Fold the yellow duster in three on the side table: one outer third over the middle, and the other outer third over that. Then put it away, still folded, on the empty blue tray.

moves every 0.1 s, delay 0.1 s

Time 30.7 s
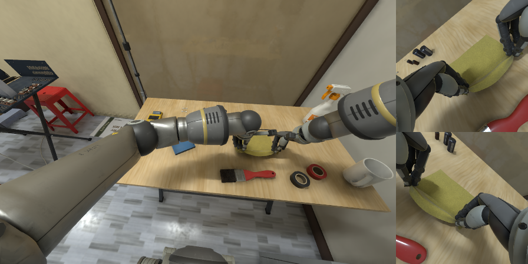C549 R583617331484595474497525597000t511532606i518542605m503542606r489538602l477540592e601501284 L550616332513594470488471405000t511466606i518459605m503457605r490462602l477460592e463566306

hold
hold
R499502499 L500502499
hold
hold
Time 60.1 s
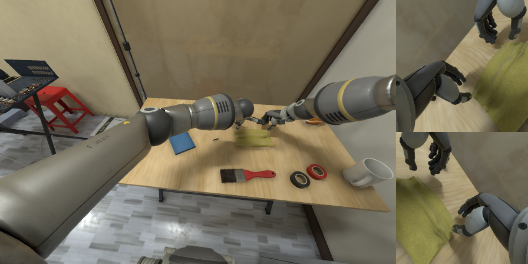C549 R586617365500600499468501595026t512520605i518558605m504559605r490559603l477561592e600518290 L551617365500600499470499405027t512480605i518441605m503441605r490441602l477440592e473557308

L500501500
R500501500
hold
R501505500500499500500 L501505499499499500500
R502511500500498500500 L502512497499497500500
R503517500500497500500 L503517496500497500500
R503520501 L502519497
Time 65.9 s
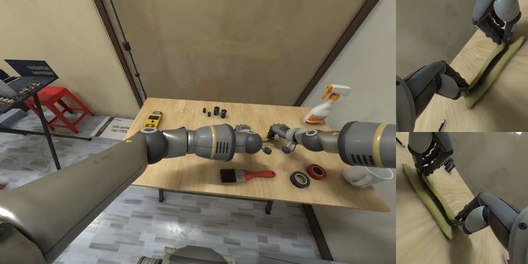C549 R586622351500597526465476590000t513528604i517540605m503537605r489538602l477540592e620532268 L553622350499596526473525407000t511469604i518458605m504458606r490462602l477460592e470570302

L498501498
hold
hold
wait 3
R501500500 L499500501
hold
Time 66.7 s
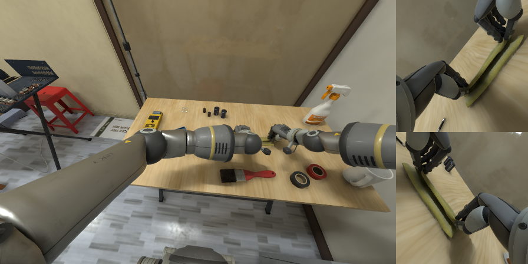C549 R587622351499597526465476590000t513528604i517540605m503537605r489538602l477540592e621533267 L552622349499596526473525407000t511468604i518458605m504458606r490462602l477460592e469570303

L500499500
hold
hold
R500500500 L500501500
Rt501510497i499495498m501500499r500502500l499502500 Lt503488496i499506498m500503498r499497500l499498500
Rt501501499i501508502m500509501r499509501l496510501 Lt502500499i500494501m499492500r498488502l497489501
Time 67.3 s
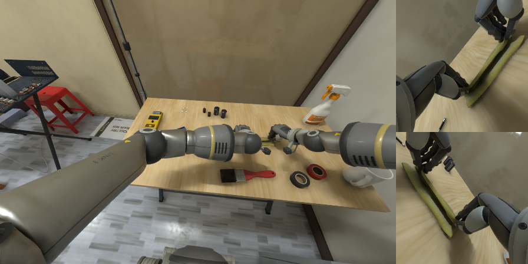C549 R587622351500597526465476590000t513529604i517540605m503538605r490539602l477540592e621532267 L552622349499596526473525407000t511468604i518458605m504458606r490462602l477460592e469570303

Rt500491500i501517501m499522502r499523502l498521501 Lt501513500i500483501m500483500r499480501l498479501
Rt500487501i500519501m500521500r499521500l501518500 Lt501518500i500480500m500481499r500475501l500479500
Rt500488501r501513499l503514499 Lt500517500i500482498r501484499
Ri500509499m501507499r501506498 Lt500509500m500492500l501493499
Ri500504499l501504499 Lt500503500m500496500l501495499
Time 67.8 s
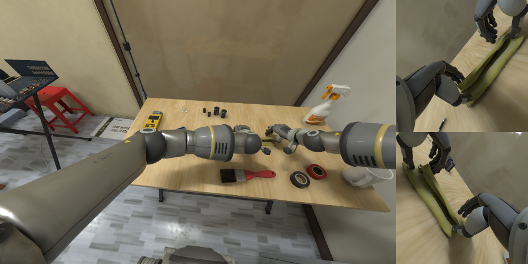C549 R587622351500597526465476590031t513517604i517560606m503561605r489561603l477563592e621532267 L552622349499596526473525407037t512486604i518437605m503437605r489435603l476436592e469570303

Rt500499500
Rl500501500
hold
R499501497495500500500 L500500498495500500500
R498502493485500500500 L500501494485500500500
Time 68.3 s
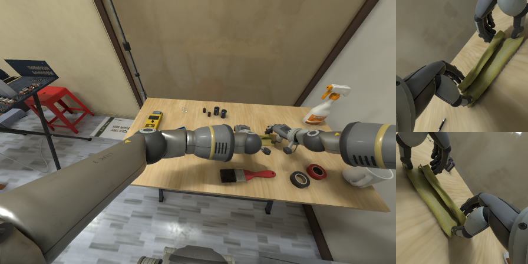C549 R587623350499597523465479591034t513516604i518562605m503562605r489563602l477565592e620531268 L552622349499597523473522406039t512487604i518435605m503435605r489435603l476433592e469570303

R499502491480500500500 L499502490480500499500
R502503488481500499500 L499504487480500499500
R503502483486500499500 L500504483486500499500
R501500480493500500500 L501501480494500500500e497502500
R501495481 L500497481499503500500e494500501
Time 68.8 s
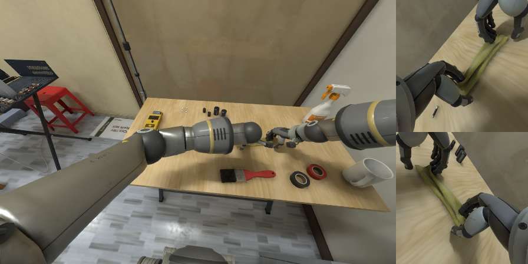C549 R587623341500600495465505594034t513516604i518562605m503562605r489563602l477565592e612516278 L552624340500600495474495404039t512487604i518435605m503435605r489435603l476433592e468571303

R504488487 L500493488500509500500e491498503
R507480494 L500491496500516499500e487494506
R510476499500501500500 L500490502501523499500e484490509
R513474503501501500500 L500491507501527499500e483488509
R515474504 L499493510501529498500e485487508
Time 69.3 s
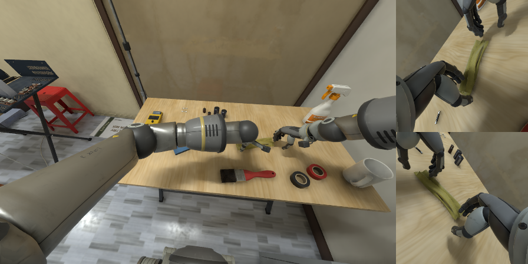C549 R592613338500600496466504594034t513516604i518562605m503562605r489563602l477565592e614506273 L552619338500600497442497418039t512487604i518435605m503435605r489435603l476433592e461567306

R517476505501501500500 L499495511501529498500e488487508
R518477506502501499500 L499496512502529498500e492486508
R519480505 L500499512501529498500
R520481505501501500500 L500498512501528499500
R521484505 L500499512502528499500
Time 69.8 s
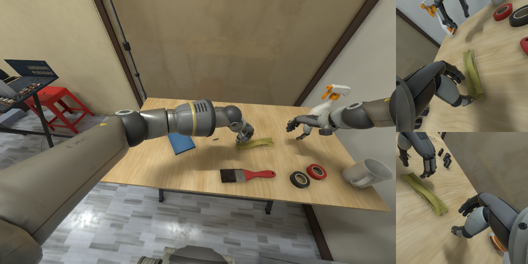C549 R602600341500600498467502594034t513516604i518562605m503562605r489563602l477565592e615499268 L552617345502600499408501461039t512487604i518435605m503435605r489435603l476433592e458560310

R522488505501501500500 L499500512502529498500
R521492504 L499500511501525498500
R518496502 L500501508501517499500
R512498501 L500501505501510500500
Re504504496
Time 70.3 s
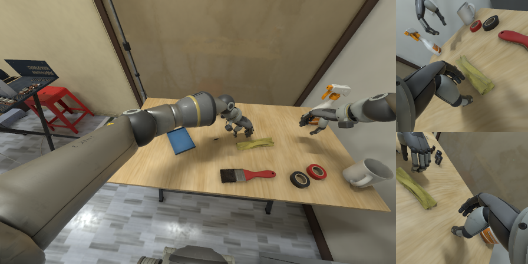C549 R612596343500600499468501595034t513516604i518562605m503562605r489563602l477565592e617499265 L552617350504600500400504498039t512487604i518435605m503435605r489435603l476433592e464560309

hold
L500500499500500500500
R500500501501500500500
L500500500
R500500500
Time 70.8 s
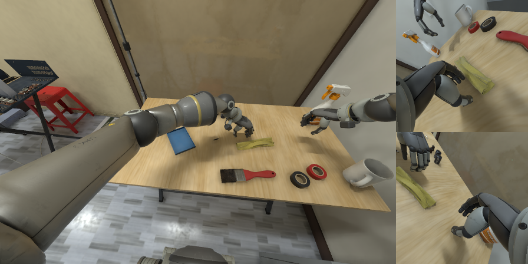C549 R612596343500600500468500595034t513516604i518562605m503562605r489563602l477565592e618500264 L552617350504600500400504499039t512487604i518435605m503435605r489435603l476433592e464560309

R497502500t500503500i500497500m500496500r500497500l500497500 L500500499500495500500t500495500i500503500m500503500r500504499l500504500
R492506501t500505500i500495500m500495500r500495500l500494500 L500499497500486500500t500492500i500506500m500507500r500508499l500508500
R488509501500499500500i500495500m500495500l500496500 L499499494499478501500t500489500i500509500m500510500r500510500l500510500
R485512501t500504500i500495500m500495500r500495500l500496500 L499498492499472501500t500496500i500509500m500505500r500505500l501506500e485503500
R484513502t500503500i500495500m500495500r500495500l500495500 L499498492500469501500t500496500i500504500m500505500r500504500l501505500e489508497
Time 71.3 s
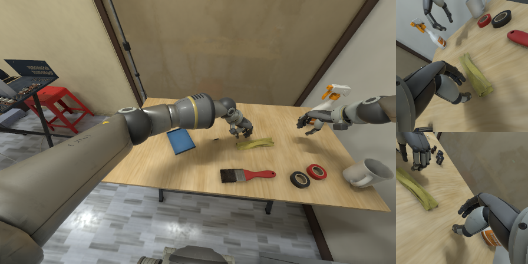C549 R608600343500600500467500595024t513521604i518557605m503556605r489558602l477560592e617502266 L551617347502600500405502469021t512477604i518444605m503444605r489444602l477442592e458560309

R483514502500499500500t500503500 L500499492499468500500t500499500m500501500e495509496
R483515502t500503500 L500499492499468500500t501496499i500501500m500501500e501510495
R484515502t500503499i500498499 L500499492500467500500t500499500i500500501m500501500e506512494
R483515502500499500500t499500500i500499500 L500500492500467501500t500499500i500499500e511512493
R483516502 L500500492500468501500t500494499i500502500m500502500e516511493
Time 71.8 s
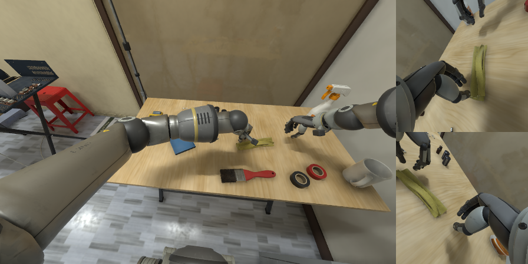C549 R599607344500600500466500594016t513525604i517552605m503553605r489554602l477555592e615506271 L551616343502600501436501423017t513475604i518445605m503445605r489446602l477445592e458565307

R484517502t500504499i500498499m500499499 L500501492500468501500t499500500i500501500m499500500e519506494
R484517502500499500500t500500501i500501500m500501500 L500503493499468501500t500496499i500504499m500501499e522504494
R485515502t500501500i500499500m500499500 L500503493499474500500t500502501i500501500m500501500e520504494
R489512501t500504499i500498500m500499500 L500502494500483500500
R492507501t500501500i500501500m500501500 L500501497500491501500m500500501
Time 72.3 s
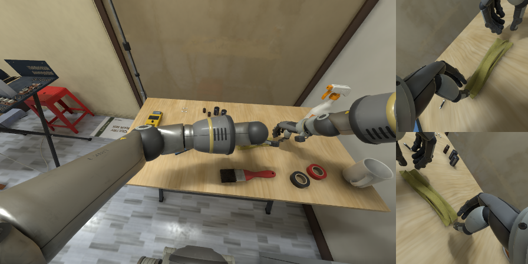C549 R590617345501600500465500594013t513526604i517551605m503552605r489554602l477555592e612512277 L551617339500600500488500401014t512473604i518447605m503447605r489446602l477445592e469569303

R497504500t500499500m500501500 L500501498t500501500
Rt500498501 L500501499500499500500
hold
hold
R498506502 L502506502
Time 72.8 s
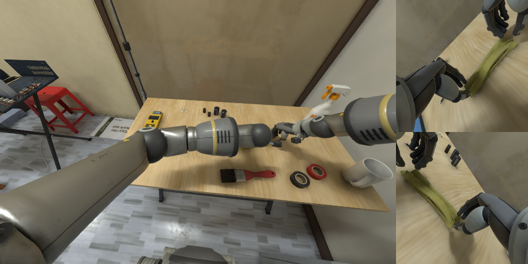C549 R589618346501600500465500594015t513526605i518553605m503553605r489554602l477555592e612513277 L551618339500600500491500400015t512474604i518447605m503447606r489446602l477445592e470569303

R496512504 L503512503
R497514503 L502513502
R499510501 L500510500
R500506499 L500507499
R500503499 L500504499
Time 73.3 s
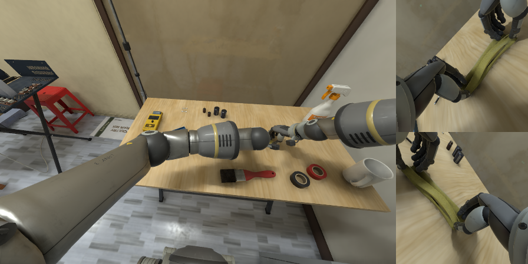C549 R588623347501600500465500594015t513526605i518553605m503553605r489554602l477555592e612519279 L552623339500600500491500400015t512474604i518447605m503447606r489446602l477445592e471572301

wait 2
L500500500
hold
R500501500t500502500m500499500r500499500l500498500 Lt500498500i500502500m500503500r500501500l500501500
R500502499t500505500i500496500m500495500r500495500l500495500 L500501499t500495500i500505500m500506500r500505500l500504500
Rt500505500l500495500 L500502499i500505500m500506500l500504500
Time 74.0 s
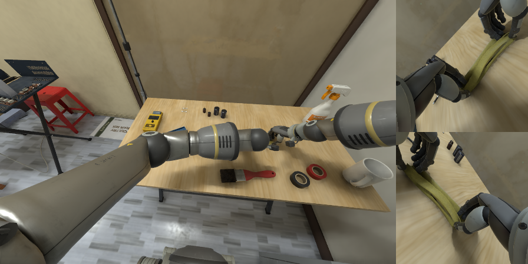C549 R588624346500600500465500594014t513527605i518553605m503553605r489553602l477554592e612519279 L552624339500600500491500400013t512473604i518448605m503448606r489447602l477446592e471572301

Rt500505500i500496500m500495500r500495500l500494500 Lt500495500i500505500m500506500r500505500l500505500
Rt500505500i500496500m500495500r500495500l500494500 Lt500495500i500505500m500506500r500505500l500505500
R501500500t500505500i500496500m500495500r500495500l500494500 Li500506500m500506499r500505500l500505500
Rt500505500i500496500m500495500r500495500l500494500 Lt500495500i500506499m500506499r500505500l500505500
Rt500505500i500496500m500495500r500495500l501494500 Lt500495500i500506498m500505499r500505500l500505500
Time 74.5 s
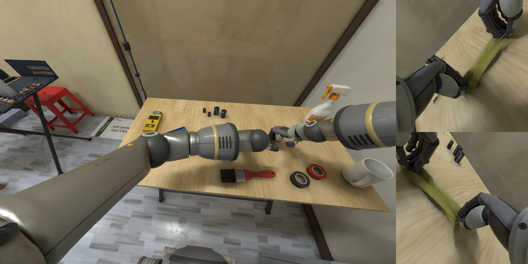C549 R588624346501600500465500594000t513534605i518547605m503544605r489545602l476545592e612519279 L552624339500600500491500400000t513466605i518456606m503458605r489455602l477453592e471572301

Rt500507499i500495500m500494500r500495500 Lt500494500i500505498r500505500l500505500
Ri500494499r500495500 Li500501500m500501500r500505500l500504500
Rt500504499i500492498 Lt501491497i499504499m501502499
Rt500509498i499494498m501496498 Lt501485495i499508497m501505498
Rt500514496i499492497m501495497 Lt502484494i499511496
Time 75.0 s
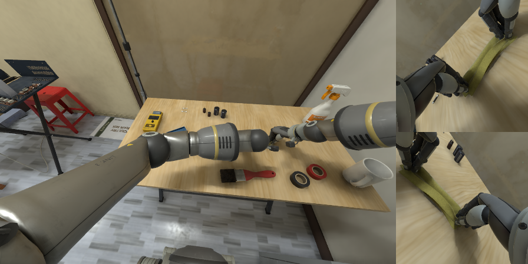C549 R588624346500600500465500594000t513534606i518545606m503541607r489538602l477540592e612519279 L552624339500600500491500400000t512464605i518457606m503460606r489462602l477460592e471572301

Rt501519494i499490496m501494497
Rt501520493i499490496
hold
Ri498490496
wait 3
R500498499 L500494500
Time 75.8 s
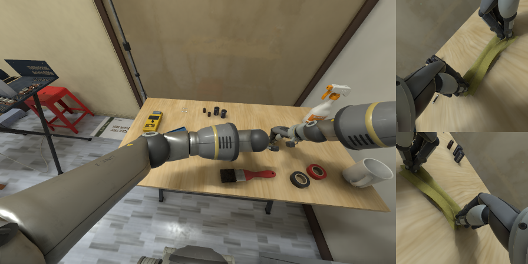C549 R588624346500600500465500594000t512534606i518543606m503539606r489538602l477540592e612519279 L552624339500600500491500400000t512462605i519458605m503461606r489462602l477460592e471572301

R501494497 L500488500t501491497i498505498m500501498r500496500l499497500
R502492496 L500486501t501504499i498495500m500493500r500492501l500492501
R502491495 L500488501t501510499i499488500m499486499r499485500l499486501
R502493496 L500491502t501514499i500487500m500489500r500486500l501486500
R502494498 L500495502t500511500i500489500m501490500
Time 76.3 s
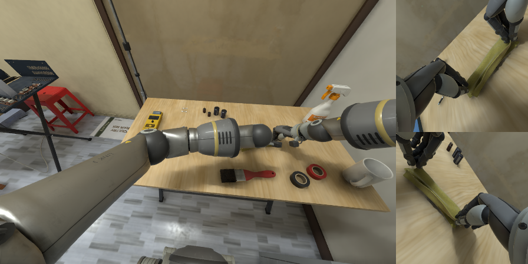C549 R589621344501600500465500594000t512534606i518543606m503539606r489538602l477540592e613516277 L552618339500600500491500400004t513468604i518452606m503451605r489451602l476449593e471570302

R501497499 Li500494499m501495500r501495500
hold
hold
hold
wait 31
L504501493t500498500i500501500m500502500r500503500l500502500
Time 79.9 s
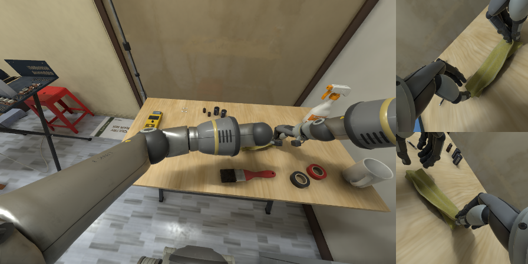C549 R590619344501600500465500594000t512534606i518543606m503539606r489538602l477540592e613515277 L552617339500600500491500400020t512477604i518444605m503444605r490444602l477443592e471570302

L509504487i500499500m500501500e507501498
L507509489t501493499i500502500m500501500r500502500
L502512496t500499500m500501500
L500512498t500499500i500499500
L501511498t500495499i500501500m500502500
